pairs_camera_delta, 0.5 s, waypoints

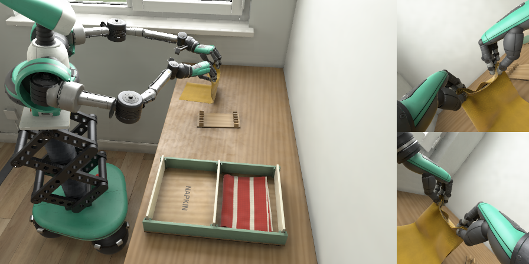R 64 -260 1566, 55 45 70, 74 -65 -16, 0, tips 16 36 124, 22 49 125, 5 47 125, -13 47 122, -27 49 110. L 88 -329 1647, 53 78 32, -71 21 67, 0, tips 16 -48 121, 21 -58 126, 3 -55 125, -13 -50 121, -28 -51 109. Base. Camera 975, 0 -75 -66

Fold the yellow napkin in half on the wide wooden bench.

R: position x=-32 y=+11 z=+19 rotation rx=-0.5 ry=+0.2 rz=+1.3 thumb thumb_x=+5 thumb_y=+38 thumb_z=-21 index index_x=-4 index_y=-24 index_z=-12 middle middle_x=+0 middle_y=-11 middle_z=-7 ring ring_x=+0 ring_y=+0 ring_z=+0 little little_x=+0 little_y=+0 little_z=+0 | L: position x=-32 y=+10 z=+19 rotation rx=+0.4 ry=+1.3 rz=+2.5 thumb thumb_x=+5 thumb_y=-29 thumb_z=-18 index index_x=-1 index_y=+25 index_z=-11 middle middle_x=+2 middle_y=+11 middle_z=-5 ring ring_x=+0 ring_y=+0 ring_z=+0 little little_x=+0 little_y=+0 little_z=+0 | base forward=+0 left=+0 turn_left=+0.0
